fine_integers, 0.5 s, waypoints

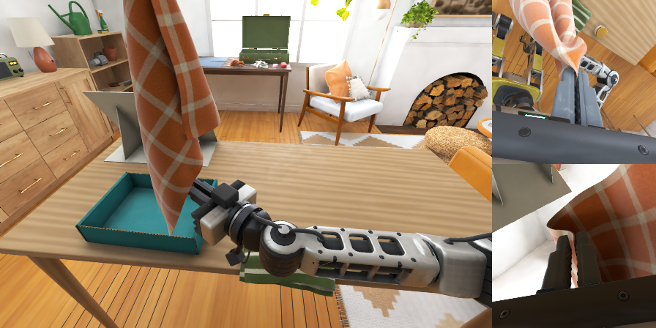R 435 147 206, 57 82 0, -82 57 0, 8. L 409 144 571, 4 -38 -93, 36 -86 37, 2. Base. Head 6 36. Camera 127 9 488, 81 8 -58, 10 -100 0
43490,14656,20561,-7476,14349,7502,782,40903,14377,57125,27052,5189,-404,247,0,0,0,987,6213

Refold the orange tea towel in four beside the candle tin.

43185,15096,20564,-7479,14356,7506,283,40907,14394,57147,27059,5171,-401,19,0,2,2,987,6209
